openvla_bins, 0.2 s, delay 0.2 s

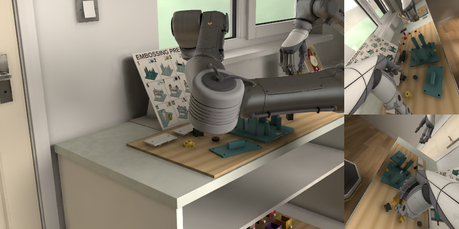R 445 -154 1602, 18 91 37, -82 35 -45, 15, tips 16 36 134, 25 66 135, 7 67 135, -11 62 131. L 90 -62 1305, 3 96 28, -27 28 -92, 104, tips 9 10 133, 25 -112 135, 6 -113 135, -11 -113 131. Base. Camera 1281, -3 -96 -29

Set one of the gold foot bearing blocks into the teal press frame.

97 136 106 132 117 119 0 128 128 128 128 128 128 128 128 128 128 128 128 128 128 128 128 128 128 255 128 128 128 128 128 128 128 128 128 128 128 128 128 128 128
